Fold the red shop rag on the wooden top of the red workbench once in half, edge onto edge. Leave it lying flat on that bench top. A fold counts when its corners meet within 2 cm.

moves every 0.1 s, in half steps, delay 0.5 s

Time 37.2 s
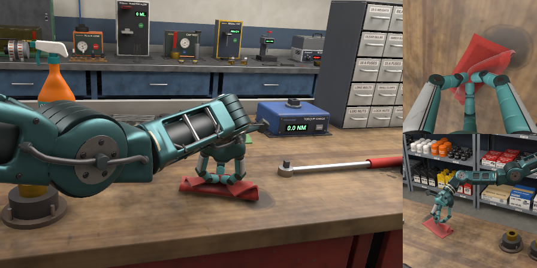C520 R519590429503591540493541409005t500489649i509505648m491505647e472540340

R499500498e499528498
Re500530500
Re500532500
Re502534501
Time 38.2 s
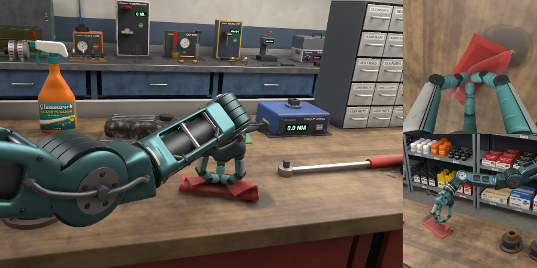C520 R519590429503591540493541409005t500489649i509505648m491505647e472551341

R500500500
hold
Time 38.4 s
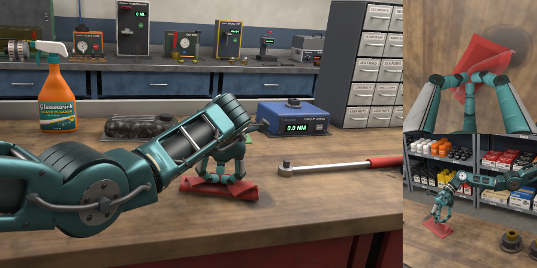C520 R519590429503591540493541409005t500489649i509505648m491505647e472553341

hold
hold
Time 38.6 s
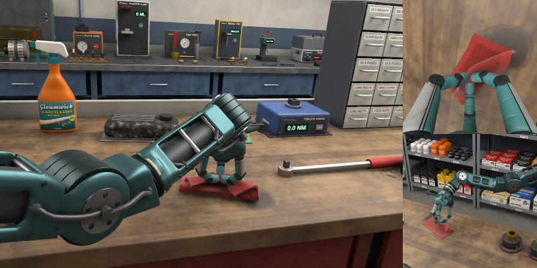C520 R519590429503591540494541409005t500489649i509505648m491505647e472557341

hold
R500500500t500520486i474485479m526485479
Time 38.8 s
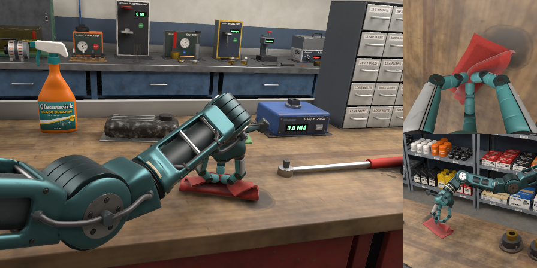C520 R519590429503591541493541409005t500489649i509505648m491505647e473557341

R501498502t500508496i488493493m513493493
R502496514502500499500t500489502i509505503m491505503
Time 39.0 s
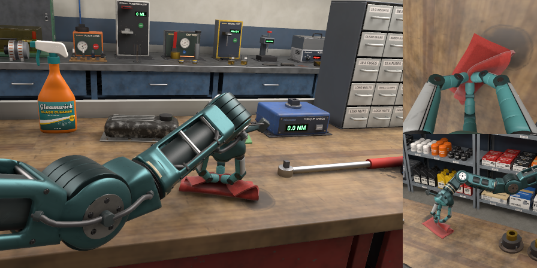C520 R519590429503591541493541409005t500489649i509505648m491505647e473558341

R503496526506500498500t500490504i510506505m490506505
R503496534506500500500t500483503i516509504m484509504
R503496534506500500500t500493502i509505503m491505503
R504486528t500492500i508505501m492505501
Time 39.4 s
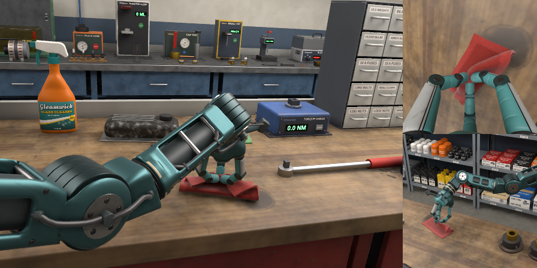C520 R519590429503591540493541409005t500488649i509505648m491505648e473557341

R503478518504500499500t500499500i502501500m498501500
R502450506t500494500i506503500m494503500
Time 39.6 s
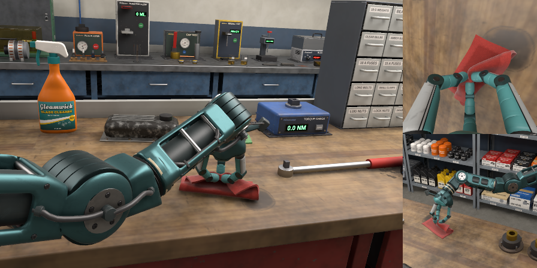C520 R519589431503591541494541409012t500484650i512507649m488507649e473556342

R500424494t500498500i502501500m498501500
R501406481t500493500i506503500m494504500
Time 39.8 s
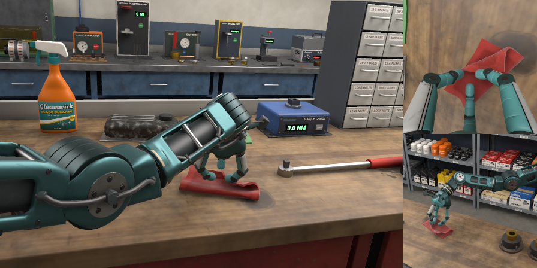C520 R520589435503590544494544410036t500473653i522513653m478513652e473549345

R498404471t500498500i502501500m498501500
R497414468t500493500i506503500m494503500
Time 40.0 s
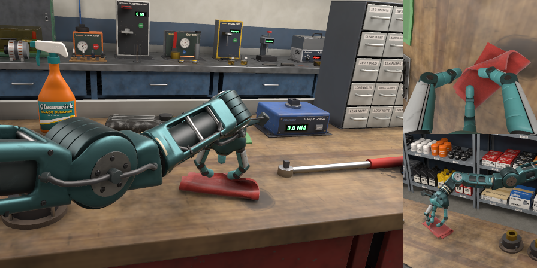C520 R520587437503590544494545411040t500472652i524514653m476514653e474547345

R498432471t500498500i502501500m498501500
R499458482t500493500i506503500m494503500
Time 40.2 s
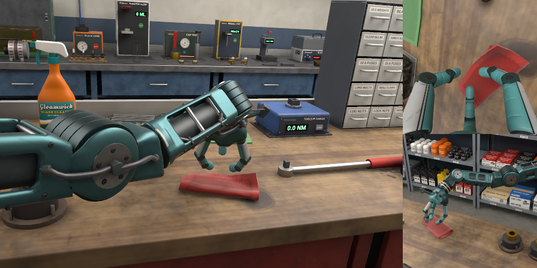C520 R520581438503589545494546411044t500469653i526515653m474515653e474545346

R499482490t500490500i509505500m491505500
R499496496t500489500i510506500m490506500
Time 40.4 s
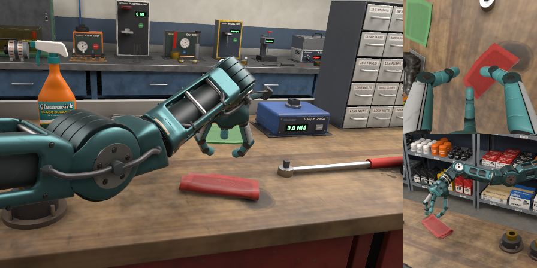C520 R520571435504589545494546411050t500467653i529516653m471517653e474544345

hold
hold
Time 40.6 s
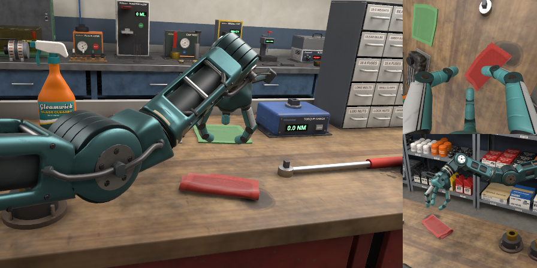C520 R520561431504589546494546411056t500463653i531518653m469518653e476544344

hold
R496514501496500499500t500503500i497498500m503498500
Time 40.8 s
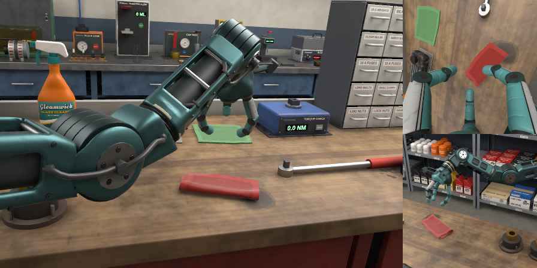C520 R519559430503589545494546411064t500459653i535520653m465520653e476544344

R488530503492500500500t500509500i492495500m508495500
R475548509487500499500t500512500i489494500m511494500
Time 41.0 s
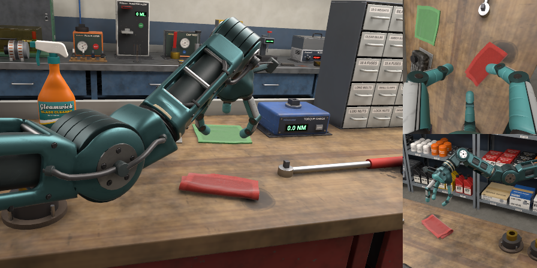C520 R519559430503589545494545411077t500452653i540523653m459523653e476544344

R464556512485500498500t500512500i489494500m511494500
R450554516482500497500t500513500i489493500m511494500
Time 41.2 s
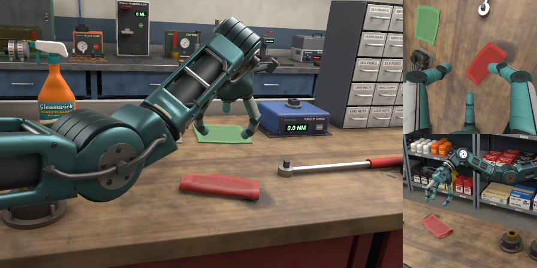C520 R519559430503589545494545411080t500452653i542524653m458524653e476544344

R444548516482500497500t500513500i489493500m511493500
R440544517482502497500t500507499i495497499m505497499
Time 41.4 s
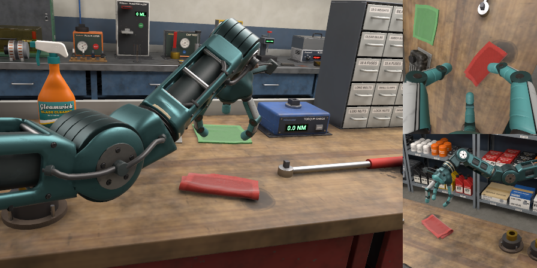C520 R519562430503590543494543410074t500455653i539523653m461523653e475544345

R440544517483502499500t500510497i487492495m513492495
R446546515483500499500t500502500i497498500m503498500
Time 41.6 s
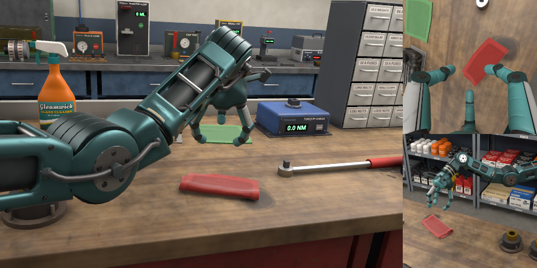C520 R515568431504593538494538408058t500463653i532519653m468519653e473547346

R454552513481500499500t500505499i493496498m507496498
R469546509485500498500t500516493i481489489m519489489
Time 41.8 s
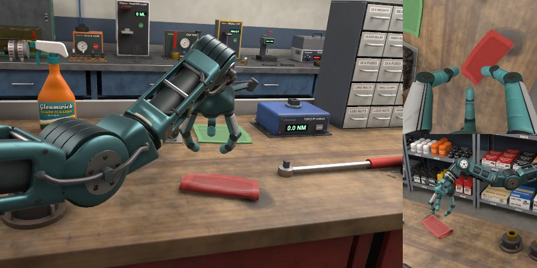C520 R509573433505595532494532405043t500471653i526515653m474515653e469549349

R483534507491500498500t500501500i499499500m501499500
R494522502496500499500t500508497i489494495m510494495
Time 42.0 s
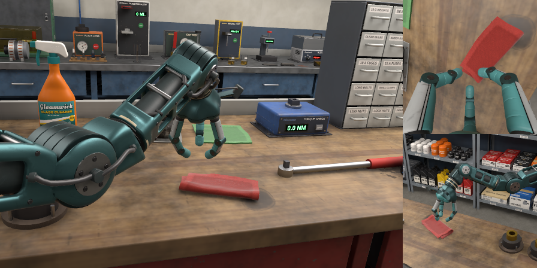C520 R504576434506596527494528404036t500474652i523513652m477513652e466550350

R498508501t500491505i511507507m489506507
hold
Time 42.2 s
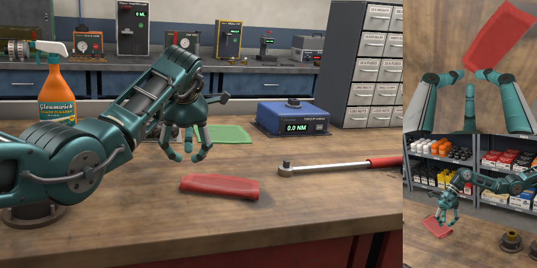C520 R498583435507598519494519402026t500478652i518511651m482511651e461550353

R500500500i510506505
hold
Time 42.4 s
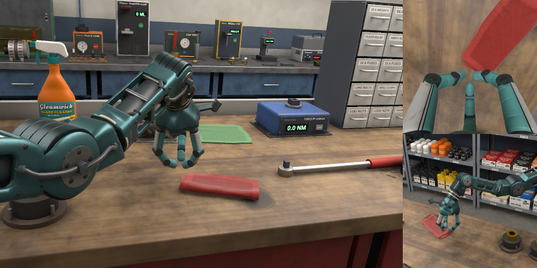C520 R496586436507598516494516402006t500486648i509505646m491505646e460550354

hold
R499508498498502501500t500498500i502501500m497501500
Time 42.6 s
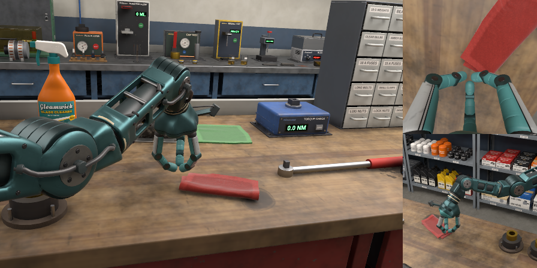C520 R496588436507599515494515401007t500486649i509505648m491505648e459550354

R499514496496504501500t500498500i502501500
R497516497
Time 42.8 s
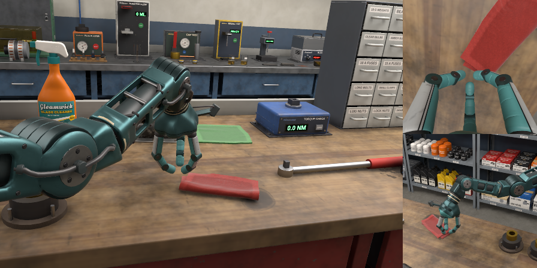C520 R496588436507599515494515401022t500480652i516509652m484509652e459550354

R499510498500502500500
R500506500
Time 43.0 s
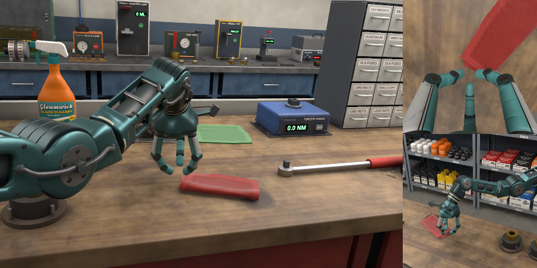C520 R496588436507599515494515401026t500479653i518511653m482510653e459550354

hold
hold
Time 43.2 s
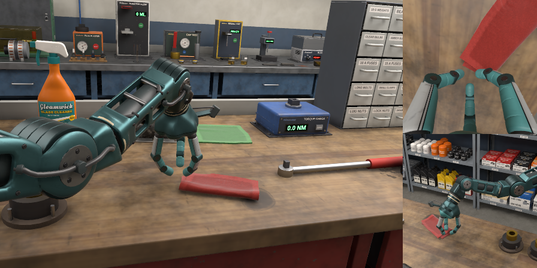C520 R495590436507599513493514401029t500477653i519511653m480511653e459550354

hold
R500506500
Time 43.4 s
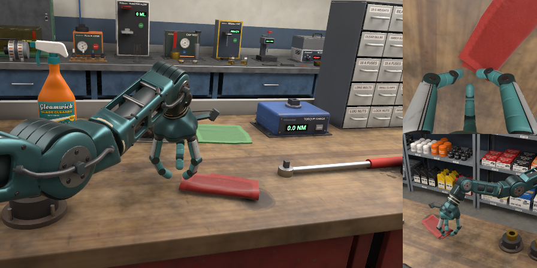C520 R495591436507599513492514401030t500477653i520512653m480512653e459551354

R502512499
R502514499
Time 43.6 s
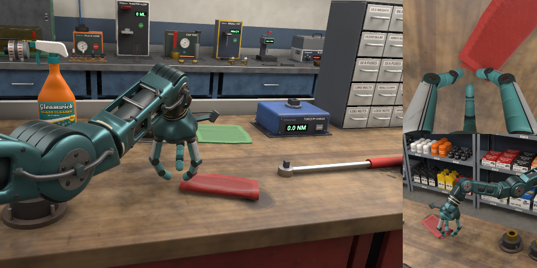C520 R495591436507599513492514401030t500477653i520512653m480512653e459551354

R501508498
R498504494
R495500489
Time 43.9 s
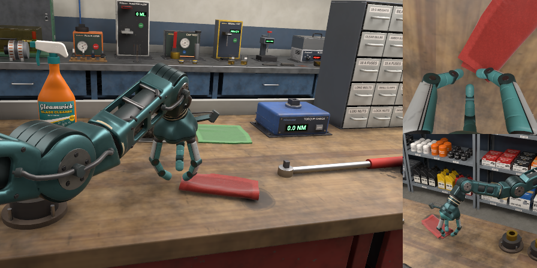C520 R495592436507599513492514401030t500477653i520512653m480512653e459551354

R488500480
R487500475
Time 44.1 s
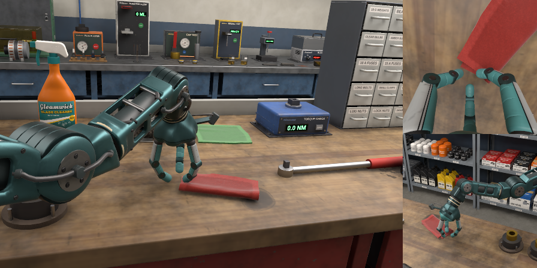C520 R495593436507599513492514401030t500477653i520512653m480512653e459552354

R487502475
R488500479i501501500
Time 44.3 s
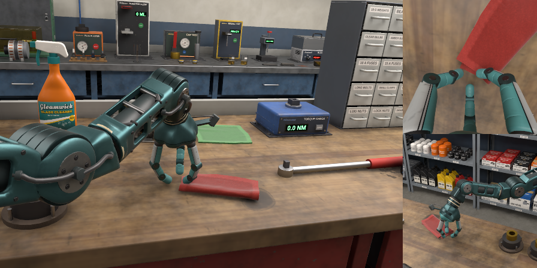C520 R495594435507599513492514401030t500477653i520512652m480512653e459553354

R492500486
R496500493
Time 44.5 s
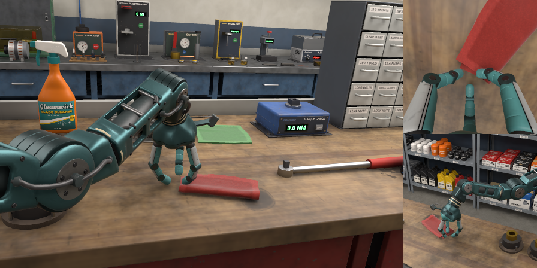C520 R494593433507599513492514401030t500477653i520512652m480512653e458556352

R497502497
hold
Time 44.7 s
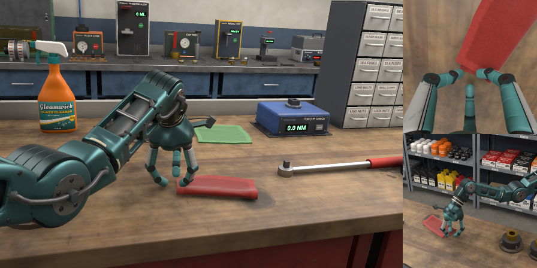C520 R493594431507599513492514401030t500477653i520512652m480512653e457561351

R500500500
hold
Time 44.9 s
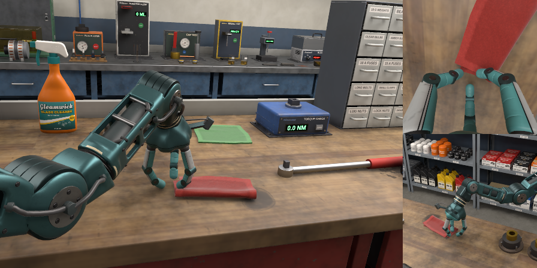C520 R492594429507599514492514401030t500477653i520512652m479512653e457562350

R500500500498500501500
R501502502487504499500
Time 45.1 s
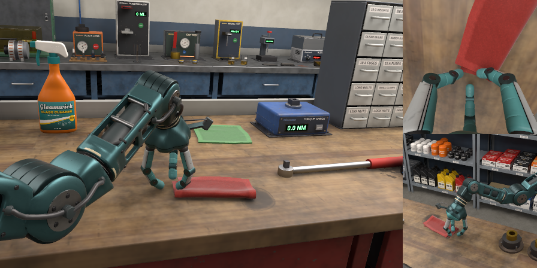C520 R492594429507599513492514401031t500477653i521512652m480512653e456563350

R501504504477506498500
R502502506472506497500
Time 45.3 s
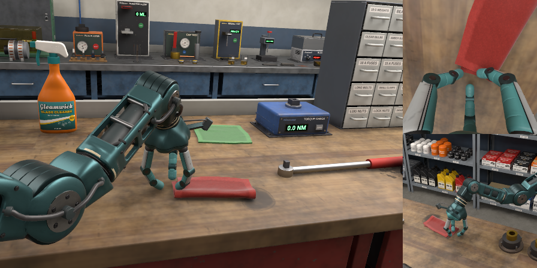C520 R492594429507599513492514401031t500477653i521512652m479512653e456563350

R501502504475504501500
R501500502485502500500
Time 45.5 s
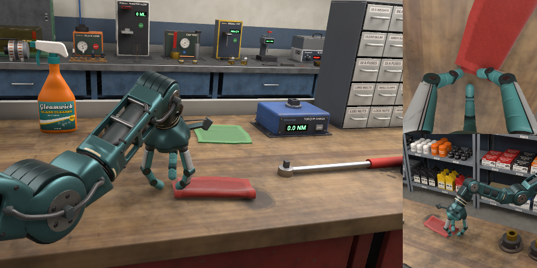C520 R492594429507599513492513401031t500477653i521512652m480512653e456563350

hold
hold
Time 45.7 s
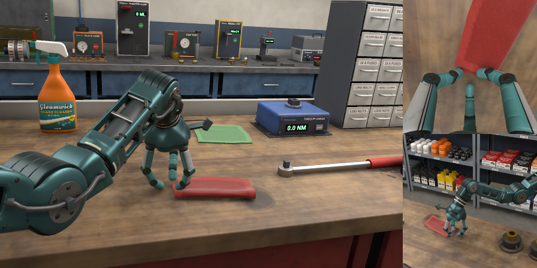C520 R492594429508599507490508401031t500477653i521512652m480512653e456561351

Ri499500500
R500502500500502500500t500498500i501501500m498501500
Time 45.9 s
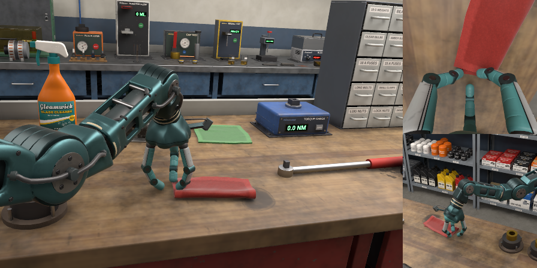C520 R492594429508600497488498401031t500477653i521512652m480512653e456553355

R499502496501506502500
R496500495502512501500t500497500i502501500
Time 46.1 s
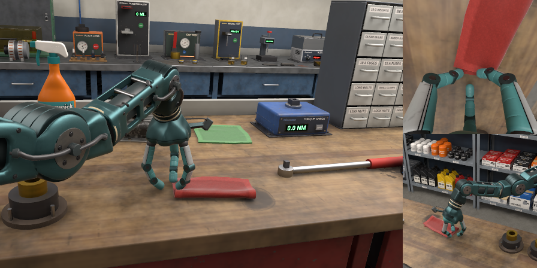C520 R492594429508599492488493401031t500477653i521512652m479512653e456546357

R496500495502514501500t500495500i504502500m497502500
R496502495501512502500i504503501
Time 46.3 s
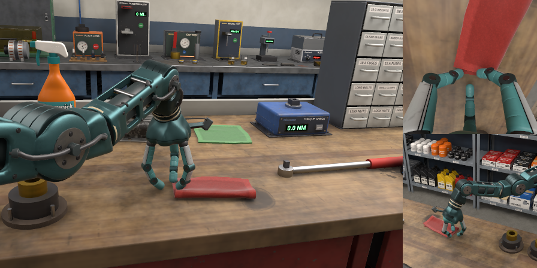C520 R492594429508599493488494401031t500477653i521512652m480512653e456546357

R497500497t500498500m498501500
Ri503502501
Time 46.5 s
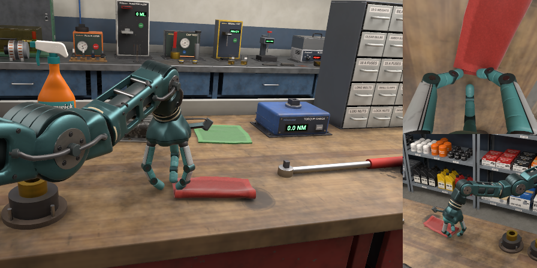C520 R492594429508599492487494401032t500476653i521512652m479512653e456546357

R500500500i502501500
hold
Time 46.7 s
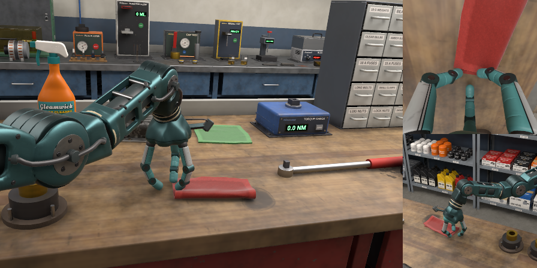C520 R492594428507600493482495402034t500474653i522513652m478513653e456548357

hold
R501498498516500500500
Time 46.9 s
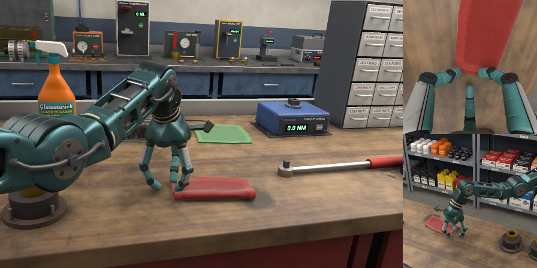C520 R491595428506600493478494403040t500471653i524514652m476514653e456549356

R500494494529500498500t500503500i498499500m502499500
R501498489526498497500t500505499i494497498m506496498
R502496491519496495500t500515494i482489492m519489491
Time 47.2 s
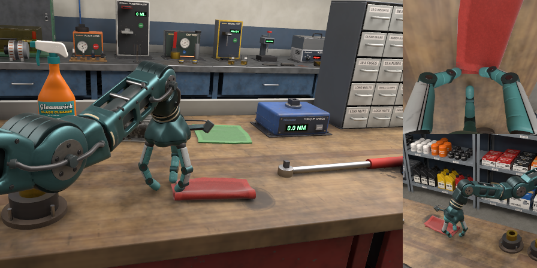C520 R491595428506600493478494403041t500471653i526515653m476514653e455550357

R502498493510496493500t500525487i469482481m531482480
R500500494507496494500t500529483i465480474m534480473
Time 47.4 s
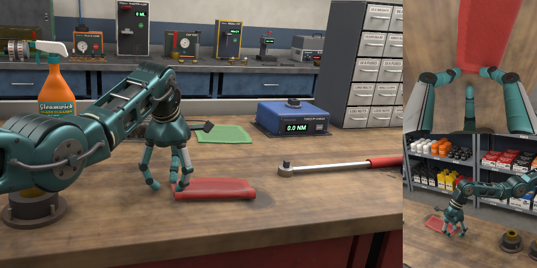C520 R491594428506600497478499402041t500471653i526515652m476514653e455553355

R503500495505494495500t500521488i476486482m524486482
R505500495503494495500t500512495i483490489m517490489
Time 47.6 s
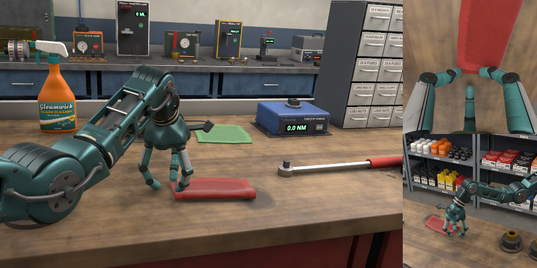C520 R491594427508599508479509403037t500474652i524514652m477513652e455562351

R505500495501494496500t500489508i510506509m489507510
R503500495501496498500t500497503i500500502m500500503
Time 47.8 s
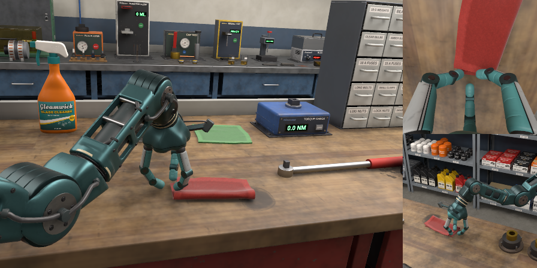C520 R492593427509599512480513403017t500482649i515509648m487508648e455564350

R501500498t500491504i509505506m489506507
Rt500495502
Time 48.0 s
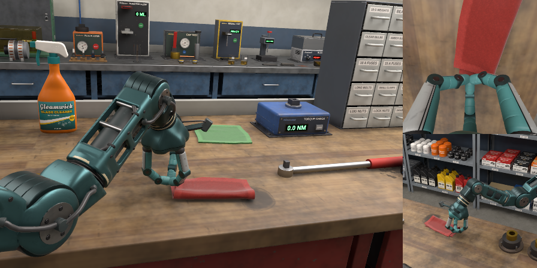C520 R492593426512598514483516403000t500493644i506503643m495503643e454568348

Ri507504504
Rt500497501
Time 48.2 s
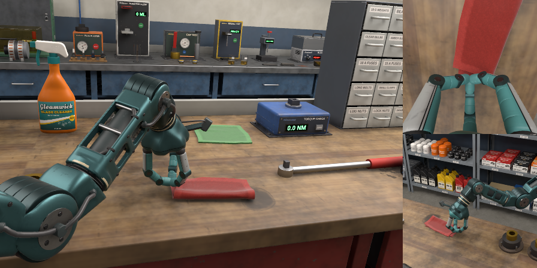C520 R492593426513598515485517403000t500491648i507504646m495503646e454569347

Rt500499501
hold
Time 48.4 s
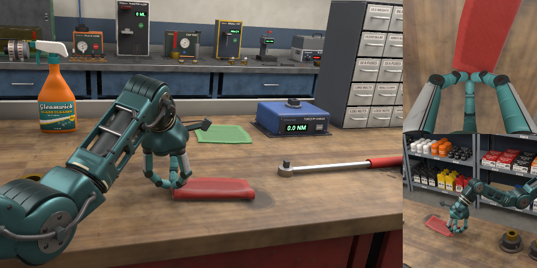C520 R493593425513598516486518403005t500488650i509505648m492505649e454569347

R500498500
R500492500
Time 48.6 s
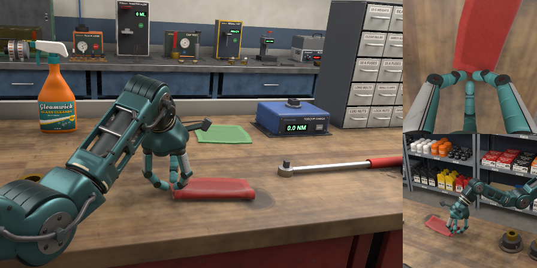C520 R493593425513598516486518403018t500483652i515508652m485509652e454569347

R500484500498498501500t500497500i503501500m498501500
R502486499486496502500
R502492499473492501500m498501500
R501498502468490503500
